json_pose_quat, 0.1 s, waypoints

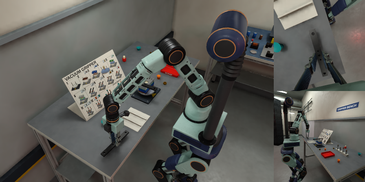R 334 371 900, 0 0 -100, -100 10 0, 23. Base. Camera -143 887 1857, 41 -63 -65, -84 -55 0
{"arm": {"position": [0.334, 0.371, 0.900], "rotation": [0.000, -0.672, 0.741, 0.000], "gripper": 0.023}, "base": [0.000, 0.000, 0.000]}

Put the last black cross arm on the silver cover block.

{"arm": {"position": [0.339, 0.340, 0.917], "rotation": [0.000, -0.630, 0.776, -0.001], "gripper": 0.000}, "base": [0.000, 0.000, 0.001]}
